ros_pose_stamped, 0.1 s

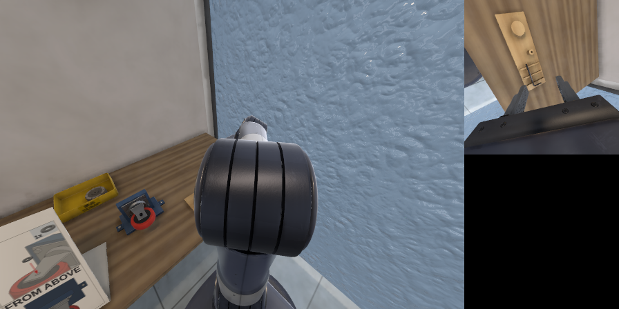R 358 -249 169, 51 1 -86, 86 -2 51, 60. Base. Camera 1 91 585, 55 -57 -61, -72 -70 0
pose: {position: {x: 0.3582, y: -0.2486, z: 0.1686}, orientation: {x: 0.690, y: 0.675, z: 0.189, w: 0.181}}
gripper: {position: 0.0595}
base: {forward: 0.0000, left: 0.0000, turn_left: 0.000}

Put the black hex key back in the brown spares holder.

pose: {position: {x: 0.3581, y: -0.2485, z: 0.1715}, orientation: {x: 0.690, y: 0.675, z: 0.190, w: 0.181}}
base: {forward: 0.0000, left: -0.0001, turn_left: 0.000}
